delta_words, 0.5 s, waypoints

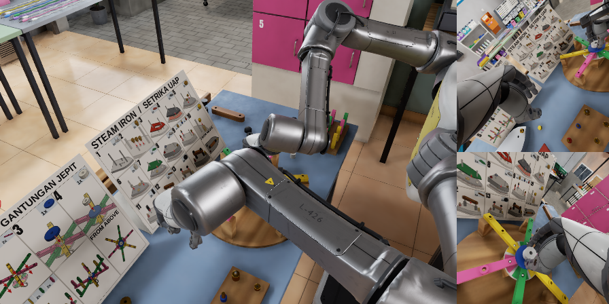R 54 681 707, -1 100 0, -30 0 95, 23, tips 15 29 134, 26 69 135, 7 67 135, -11 47 60. L -90 560 411, 0 100 0, 61 0 -79, 32, tips 15 -27 134, 25 -75 135, 7 -75 135, -11 -44 71. Base. Camera 804, -1 66 76, 100 2 0

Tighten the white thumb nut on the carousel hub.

R down 1 away 1 tipright 1 open 2t500499500i500501500m500501500r500499500 L left 1 away 1 close 1t500501500i500501500m500500500r500500500 B500500500
